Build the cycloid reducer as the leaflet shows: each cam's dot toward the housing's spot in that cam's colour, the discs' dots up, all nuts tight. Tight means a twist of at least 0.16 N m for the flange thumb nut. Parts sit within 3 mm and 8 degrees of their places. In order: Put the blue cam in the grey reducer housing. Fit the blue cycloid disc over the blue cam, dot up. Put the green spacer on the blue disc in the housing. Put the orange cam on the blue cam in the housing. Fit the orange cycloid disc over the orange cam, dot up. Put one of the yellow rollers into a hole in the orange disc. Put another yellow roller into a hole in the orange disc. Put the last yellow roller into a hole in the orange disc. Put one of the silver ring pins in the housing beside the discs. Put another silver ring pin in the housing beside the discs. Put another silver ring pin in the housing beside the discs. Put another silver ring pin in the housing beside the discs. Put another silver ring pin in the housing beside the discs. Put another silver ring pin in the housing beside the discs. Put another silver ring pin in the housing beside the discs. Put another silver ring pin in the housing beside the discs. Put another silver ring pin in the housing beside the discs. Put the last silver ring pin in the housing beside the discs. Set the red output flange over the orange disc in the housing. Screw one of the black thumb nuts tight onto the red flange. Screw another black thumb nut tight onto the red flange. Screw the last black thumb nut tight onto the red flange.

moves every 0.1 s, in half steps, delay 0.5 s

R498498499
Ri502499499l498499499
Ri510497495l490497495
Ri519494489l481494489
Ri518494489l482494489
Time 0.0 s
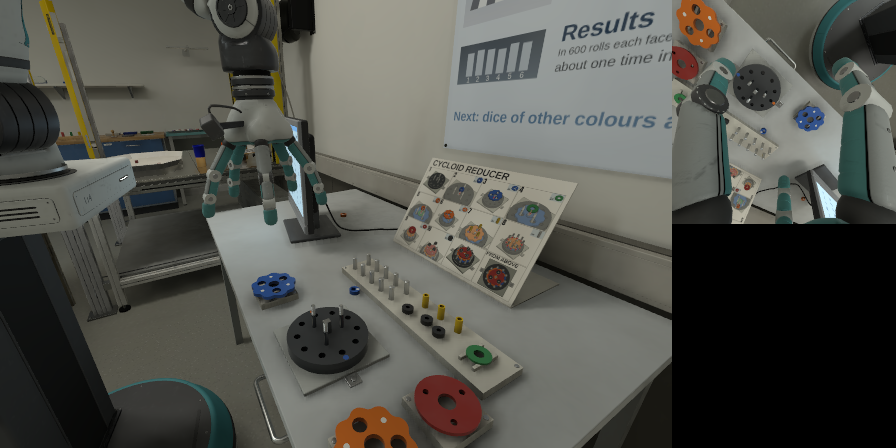C522 R470534369500600500473500596158t500410647i585472647m553573647r447573647l415472647e385417383

Ri516495489l484495489
Ri512496490l488496490
hold
Ri505499496l495499496
hold
Rt500504500i501500500m498497500r502497500l499500500
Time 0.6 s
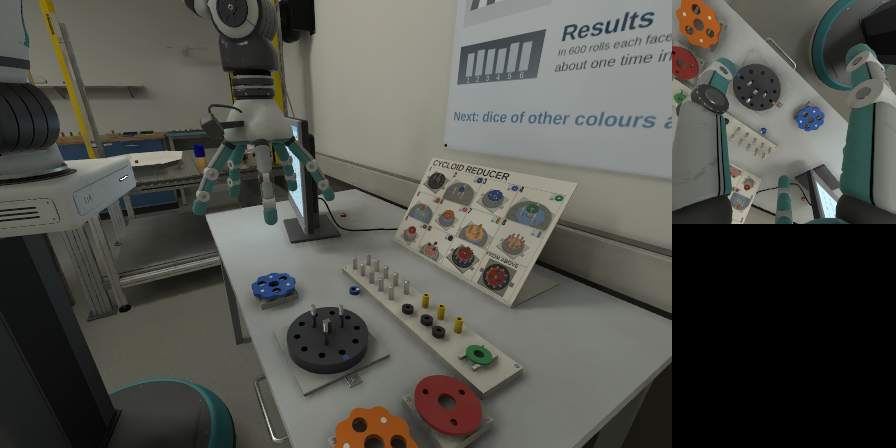C522 R470534369500600500473500596158t500410647i600467639m553573647r447573647l400467639e385417383

R499498502501502498500t500507500m496494500r504494500
R505498505501506498500t500510500m494492500r506492500
R510498511500512500500t500511500m494491500r506491500
R514500516500516500500t500509500m494491500r506491500
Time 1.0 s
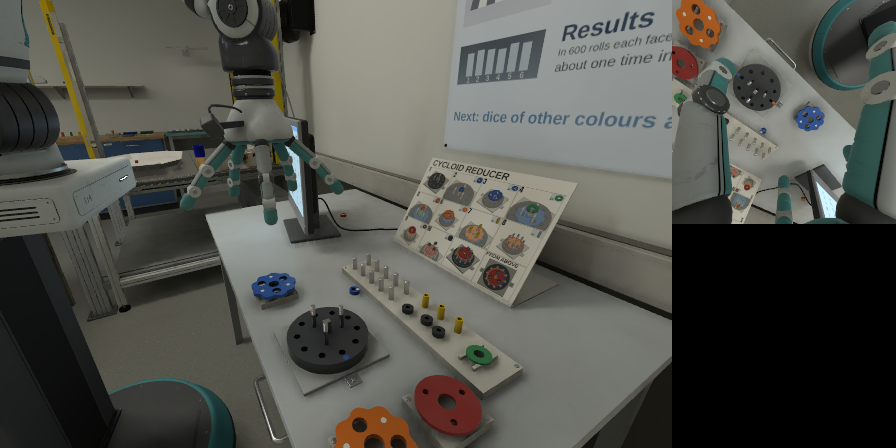C522 R470534369500600500473500596158t500410647i613464629m553573647r447573647l387464629e386417383

R516500519500516500500t500507500m494491500r506491500
R518498519500516500500t500505500m493491500r507491500
R518498519500518500500t500505500m493491500r507491500
R516504519500518500500t500506500m493491500r507491500
